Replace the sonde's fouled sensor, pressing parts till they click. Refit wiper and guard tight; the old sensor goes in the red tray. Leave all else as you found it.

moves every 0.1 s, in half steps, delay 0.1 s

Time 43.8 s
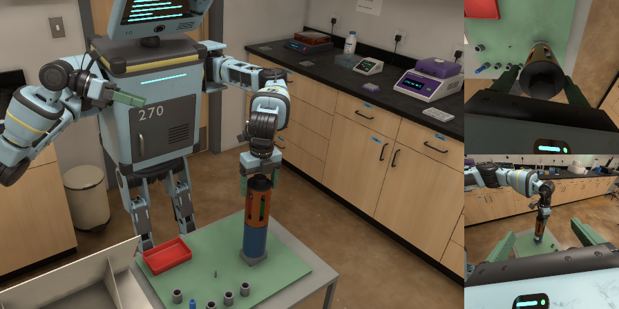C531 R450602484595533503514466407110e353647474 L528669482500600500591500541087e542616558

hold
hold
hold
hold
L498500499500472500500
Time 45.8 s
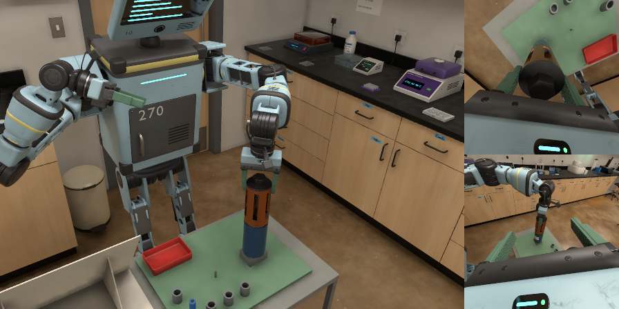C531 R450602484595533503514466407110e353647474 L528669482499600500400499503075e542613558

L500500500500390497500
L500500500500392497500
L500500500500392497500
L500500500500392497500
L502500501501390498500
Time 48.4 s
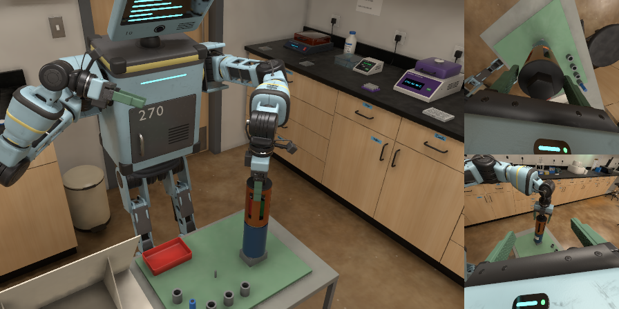C531 R450602484595533503514466407110e353647474 L528669482500600500475500403087e541609558

L500500500500610500500
L500500500500610500500
L500502500502608501500
L500500500502608501500
L500500500500610500500
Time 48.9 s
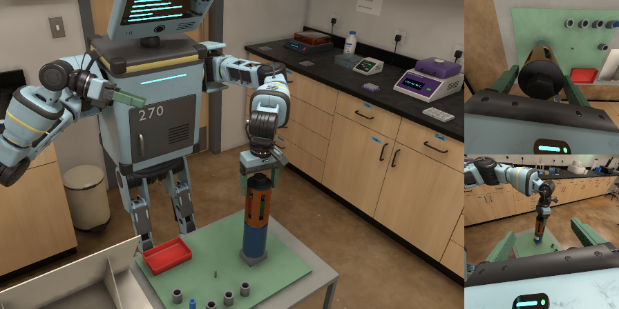C531 R450602484595533503514466407110e353647474 L528669482500600500405500470087e541611558

L500500500500610500500
L500500500500610500500
L500500500502610501500e498498499
L500500500502608501500
L500500500500610500500
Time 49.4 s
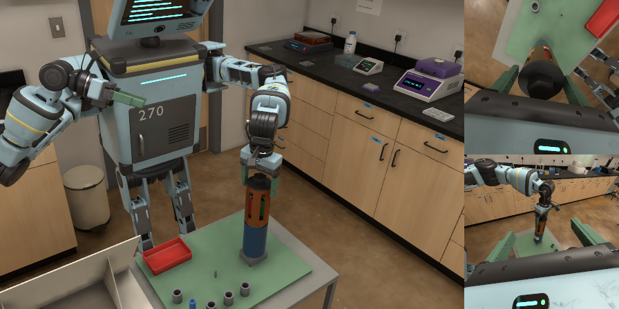C531 R450602484595533503514466407110e353647474 L528669482500600500424500565087e542613558

L500500500500610500500
L500500500502610501500
L500502500503608500500
L500502500500608500500
L500500500500610500500
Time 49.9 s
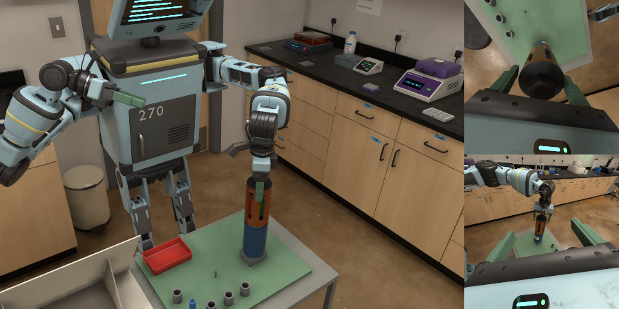C531 R450602484595533503514466407110e353647474 L528669482500600500515500599087e542614558

L500498500502610501500
L500500500502606501500
L500500500500588500500
L500500500500562500500
L500500500500532500500
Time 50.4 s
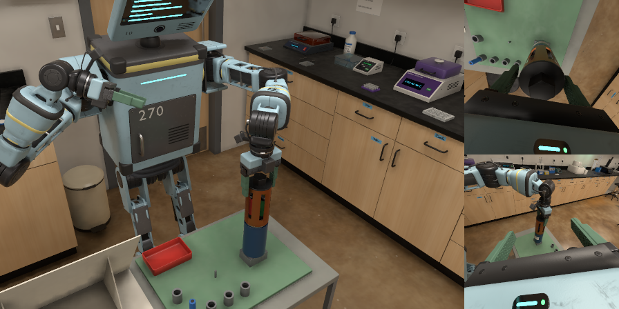C531 R450602484595533503514466407110e353647474 L528669482500600499587500549087e542615558

L500502500500512500500
hold
L500500500500500500475
hold
hold
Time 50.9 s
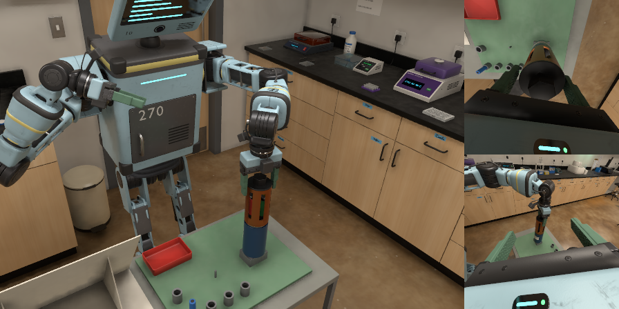C531 R450602484595533503514466407110e353647474 L529669482500600499592500540077e542616558

hold
hold
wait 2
L498500499501472498500
L498500499501442498500
L500500500500420500500
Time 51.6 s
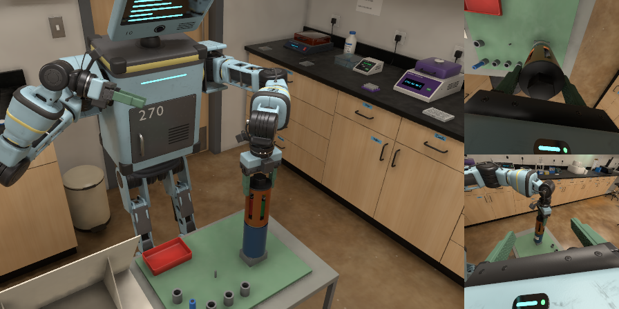C531 R450602484595533503514466407110e353647474 L528669482500600500585500552075e542616558

L502500501500402500500
L500500500498394499500e499490502
L500500500498392499500
L498500499498394499500
L498500499498394499500
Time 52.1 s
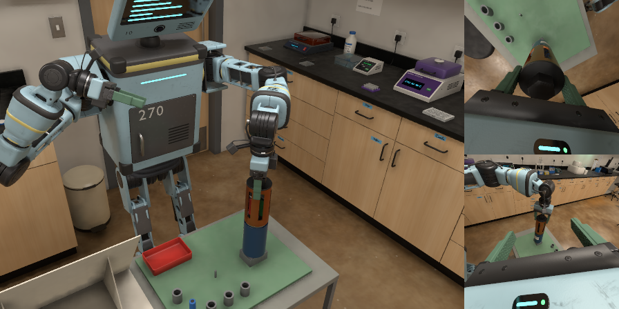C531 R450602484595533503514466407110e353647474 L529669482500600500510500600075e542614558

L500500500498392499500
L500500500498392499500
L500500500498394499500
L500500500498394499500
L500500500498392499500
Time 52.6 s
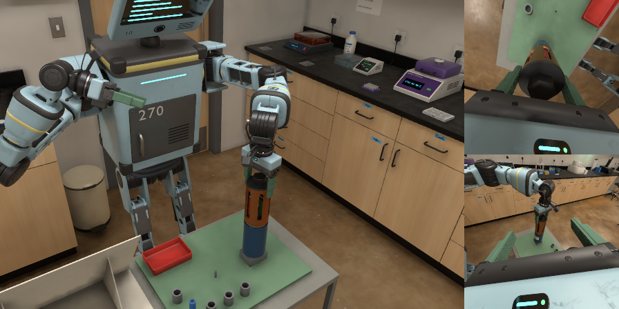C531 R450602484595533503514466407110e353647474 L528669482500600500422500563075e542613558

L501500498500392497500e496486499
L501500498500392497500
L500500500500392497500
L500500500500392497500
L502500501500394497500
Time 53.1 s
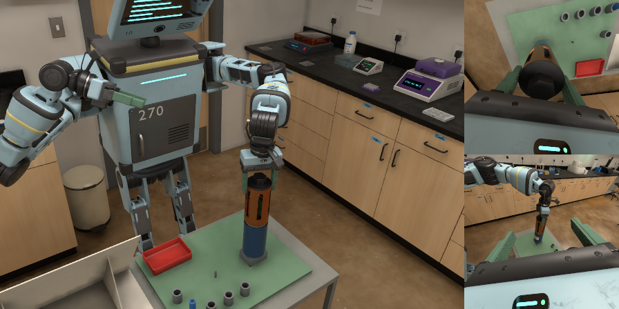C531 R450602484595533503514466407110e353647474 L528668482499600500405499468075e541611558

L500500500500394497500
L500500500500392497500
L500500500500392497500
L500500500501392498500
L500500500501394498500
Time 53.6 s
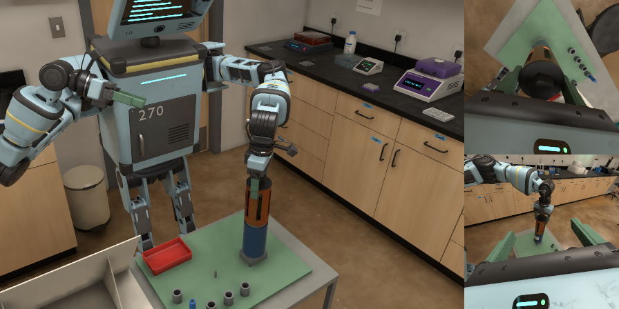C531 R450602484595533503514466407110e353647474 L528668482499600499475499403075e541610558

L500500500501392498500e492484497
L502500501501392498500
L500500500501396498500
L500500500501416498500
L500498500500438500500
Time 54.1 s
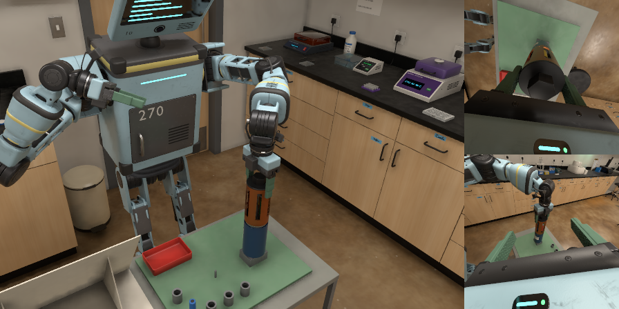C531 R450602484595533503514466407110e353647474 L528668482500600500565500424075e540606558

L500496500500466500500
L500494500
hold
hold
hold
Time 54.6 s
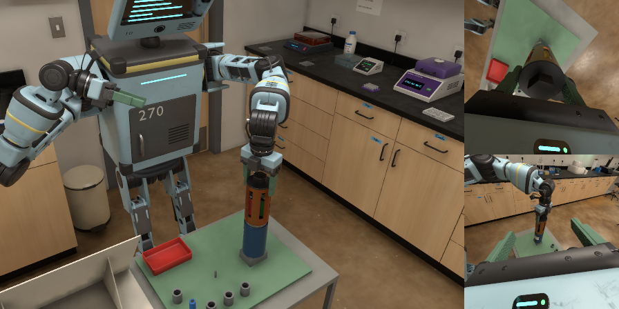C531 R450602484595533503514466407110e353647474 L528668482500600500580500440075e540606558

hold
L500482500
L500464500
L500446500
L497438500
L500424500
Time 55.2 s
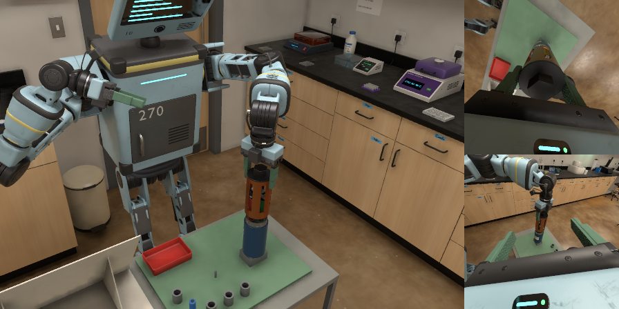C531 R450602484595533503514466407110e353647474 L528660482500600500580500440075e539603558

L500414500
L500412500
L500420500
L498438499
L500458500
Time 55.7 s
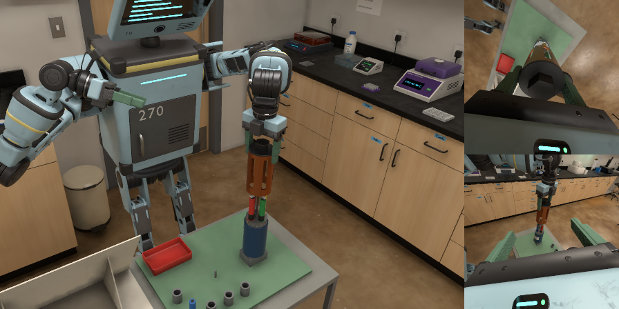C531 R450602484595533503514466407110e353647474 L528638482500600500580500439075e535594559

L500480500
hold
L500498500
hold
R503502500500500500474 L503498502
R516512502502504504500 L516498512
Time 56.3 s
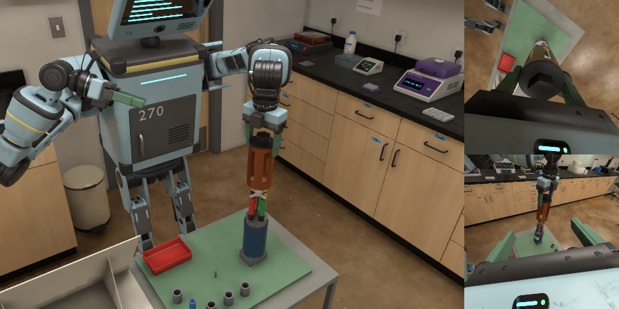C531 R450602484595533503514466407110e353647474 L528634482500600500580500439075e533591558

R538524502505508506500 L531498525
R563540506509512511500 L555498544
R581552507511514515500 L572498557
R591558507512516518500 L582498564
R593562505512518518500 L581498566
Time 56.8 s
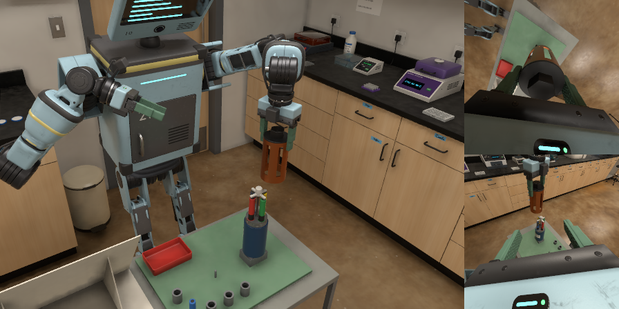C531 R464611485591541497508474404084e362646471 L541634492500600499580499439075e543591567

R593564505513520519500 L578496563
R591562507513520519500 L570496557
R593564508513520519500 L555496544
R593564508513520517500 L538498530
R591564507513520517500 L517498514
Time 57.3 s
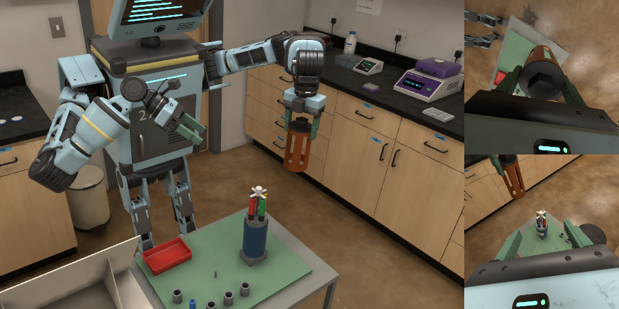C531 R490628486581558487494486401084e389646468 L559634507500600499580500439075e554591582

R590566505513518519500
R588570501513518519500
R583574498513520519500
R575578495513520519500
R563574491511516515500
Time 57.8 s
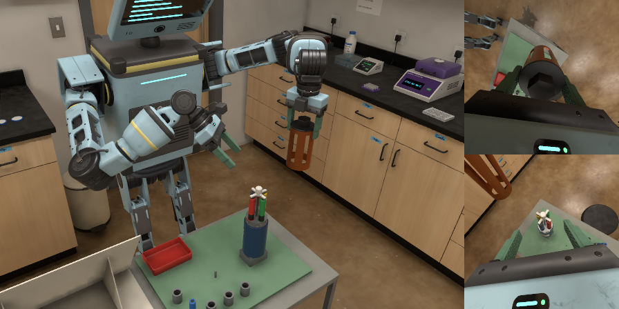C531 R513647486567572482479496402084e413648473 L561634508500600500580500439075e555591584

R546560491509512511500
R529542491507508507500
R513520495
R502508497502502501500
hold
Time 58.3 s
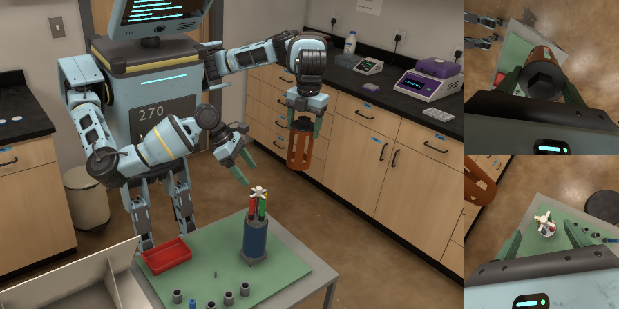C531 R522658484560578482471500404084e423650478 L561634508500600500580500439075e555591584

hold
R512514494500500500460
R525528489500500500460
R532538486500498500461
R532536486
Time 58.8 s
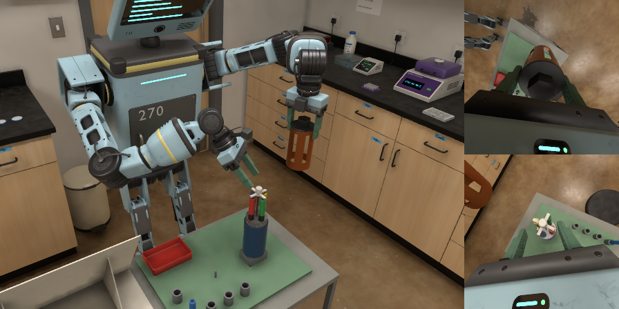C531 R526662482559579482471500404053e424651479 L561634508500600500580500439075e555591584

R525530489
R519524494
R510514497
hold
hold
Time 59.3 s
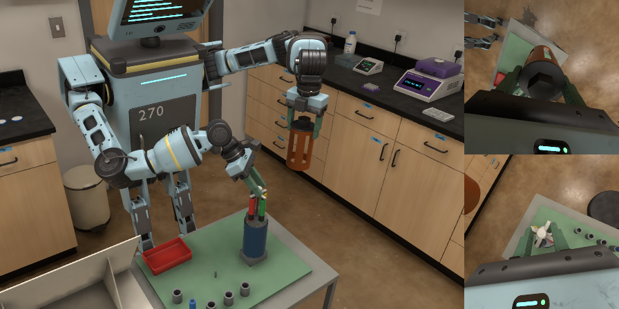C531 R531669480559578482471500404035e427653481 L561634508500600500580500439075e555591584

R500500500500500500473
hold
hold
hold
R500498500
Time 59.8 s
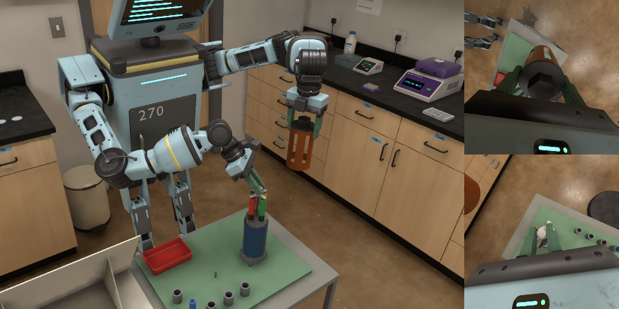C531 R531669480559578482471500404019e427653481 L561634508500600500580500439075e555591584

R500492500
R500484500
R500470500
R494470501e504492501
R481478506
R467488511
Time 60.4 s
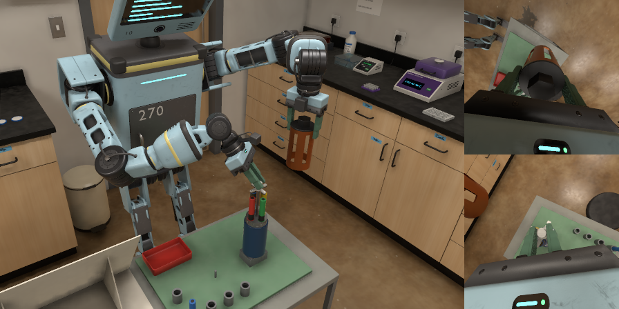C531 R530663480560578482471500404019e427651481 L561634508500600500580500439075e555591584

R465494507
R471498506
R487500505
R496500502
hold
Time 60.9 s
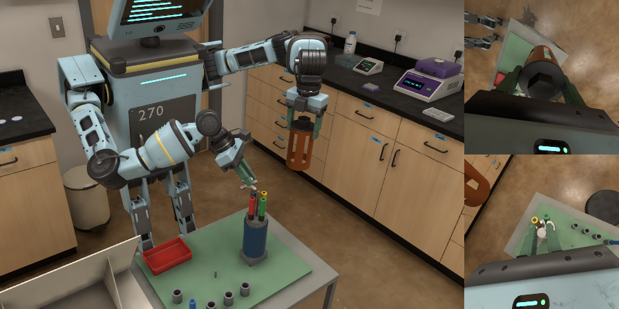C531 R524662482560578482471500404019e423652479 L561634508500600500580500439075e555591584

hold
R481500499
R458502497
R435514495500502500500
R424532492500504500500
R436564493500506500500
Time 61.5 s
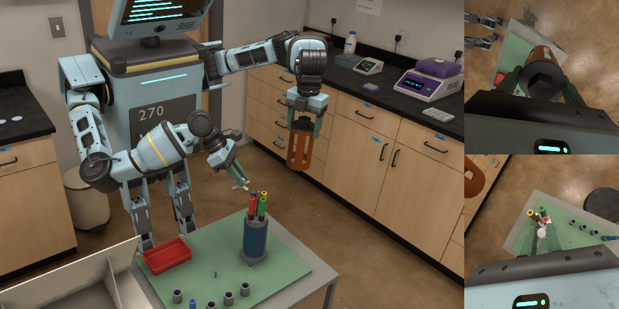C531 R516663481559578482471500404019e416655477 L561634508500600500580500439075e555591584

R456588496500508500500
R472600497500510500500
R477602498500510500500
R480604498500510500500
R478604499500510500500
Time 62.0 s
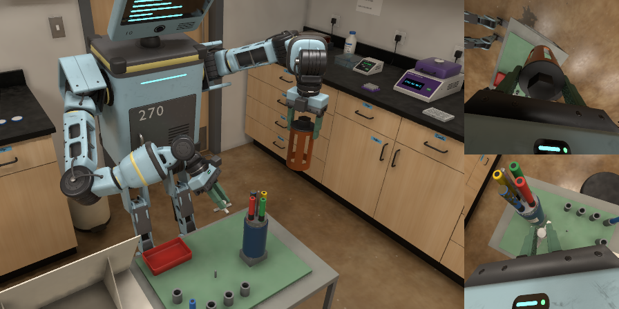C531 R504686480558578477464500407019e400667479 L561634508500600500580500439075e555591584

R477606498500512500500
R480604498500510500500
R484604498500508500500
R487602498500506500500
R492590501500504500500
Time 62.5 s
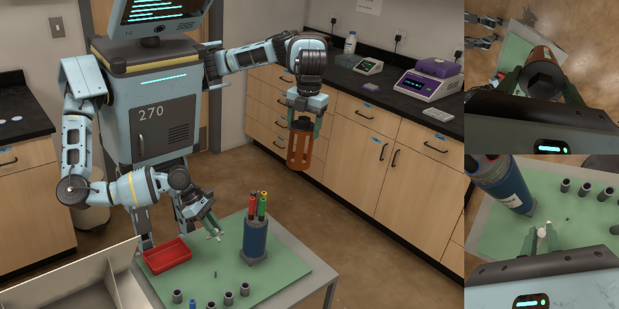C531 R499714479555579472456500410019e392679486 L561634508500600500580500439075e555591584

R496572502
R500550500
R500534500
R499524502
R499520502
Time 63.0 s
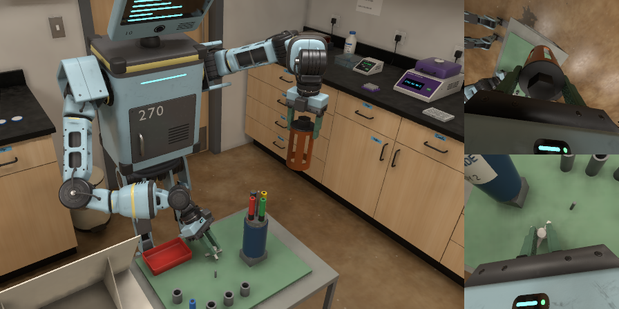C531 R498732479555579472454500411019e391685492 L561634508500600500580500439075e555591584

R500512500
hold
hold
R500504500
R500508500
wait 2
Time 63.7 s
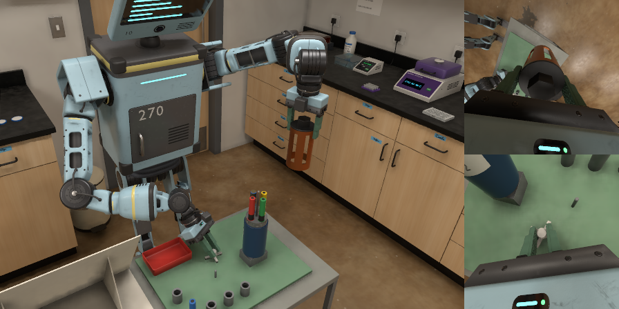C531 R497735479555578471454500411019e391686493 L561634508500600500580500439075e555591584

hold
hold
R500504500500500500519
R500500500
hold
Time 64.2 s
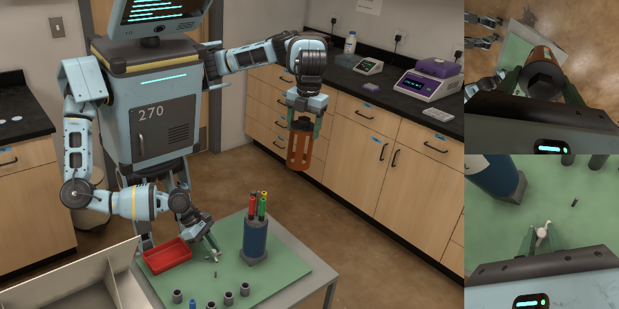C531 R497735479555579471454500411031e391686493 L561634508500600500580500439075e555591584

hold
hold
hold
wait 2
R488482506
R479460512500500500518
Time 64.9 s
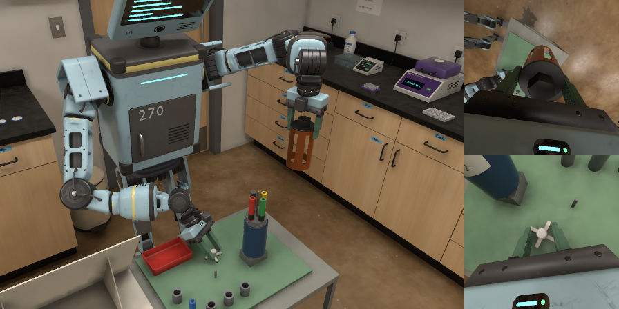C531 R498735479555578471454500411038e391686493 L561634508500600500580500439075e555591584

R477436518500504500500e482486484
R484418523500508500500e494484484
R501406526498514499500e520490490
R518400530498520499500e548494498
R529396531498522499500e569492503
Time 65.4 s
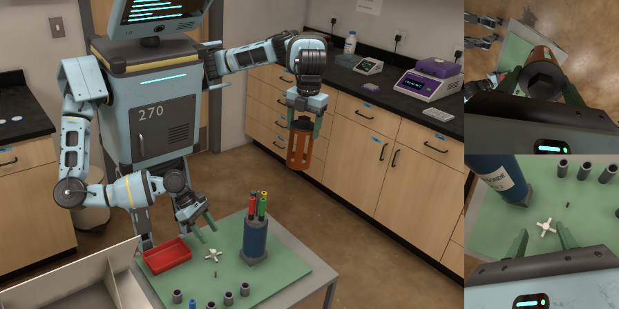C531 R494717484554578468449500414056e389683490 L561634508500600500580500439075e555591584

R532394531498522496500e582482500
R531396532498522496500e588462487
R534398532498522499500e595436474
R543398526497524498500e601410472
R552406517497524498500e601398479
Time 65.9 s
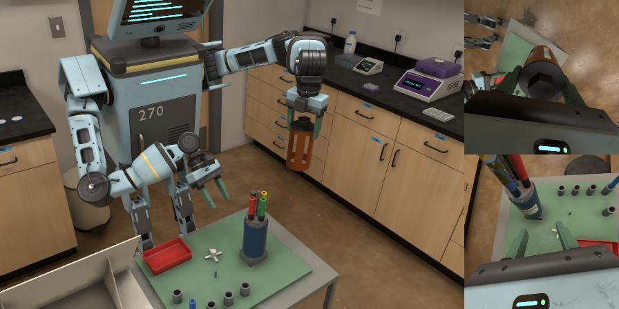C531 R502689493548576456433500426056e410675487 L561634508500600500580500439075e555591584

R565426502498522499500e593396488
R574446486498520499500e581398497
R563468481498516499500e558418502 L500498500
R543484484498510499500e535444503
R521494491e516474502
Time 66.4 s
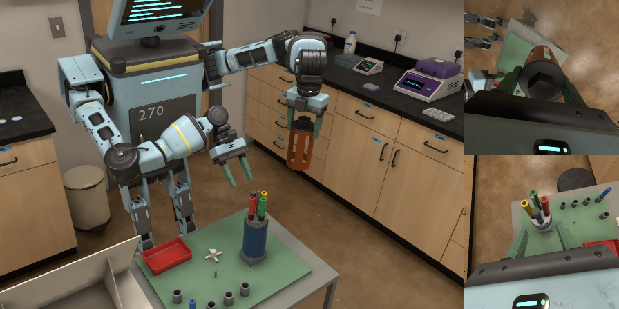C531 R518671492540574446419500441056e433649484 L561634508500600500580500439075e555591584

Re503492500
hold
hold
R507514490500500500475e498494496
R514526478e499484492
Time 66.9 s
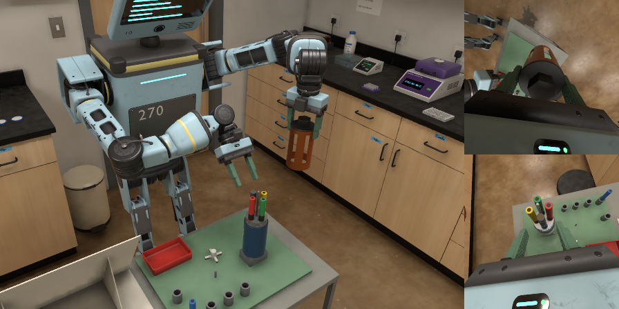C531 R521670491539574445418500442056e435645484 L561634508500600500580500439075e555591584

R517532470e499480492
R517534473e499482494
R515528479e501492498
R511522485
R506512492
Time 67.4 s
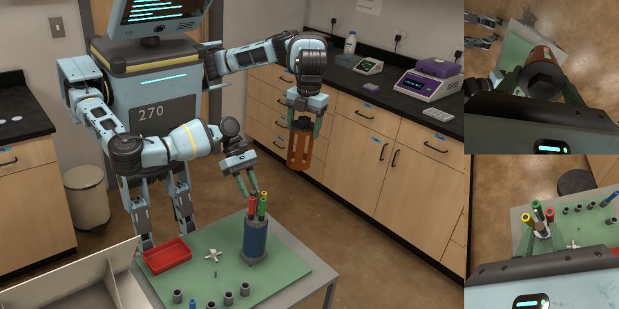C531 R525678485539574444418500443031e435642483 L561634508500600500580500439075e555591584

hold
hold
R499500502500500500476
hold
hold
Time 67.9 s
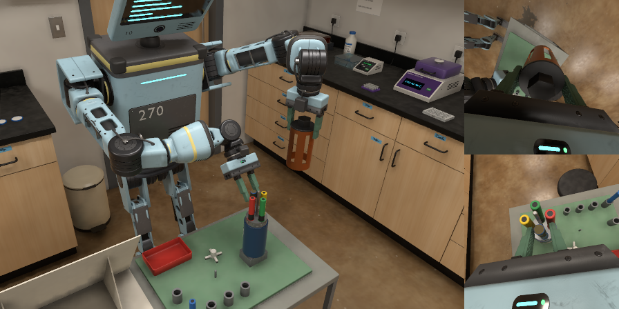C531 R526680483539574445418500442027e435642483 L561634508500600500580500439075e555591584

hold
hold
R498490499
R498480499
R500466500
R500468500
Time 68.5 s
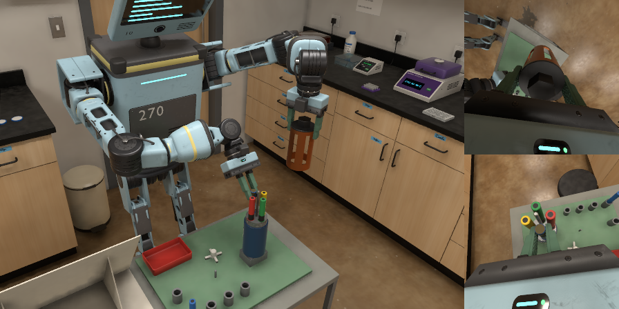C531 R526678483539574445418500442017e435641483 L561634508500600500580500439075e555591584

R499478502
hold
hold
hold
R488498516
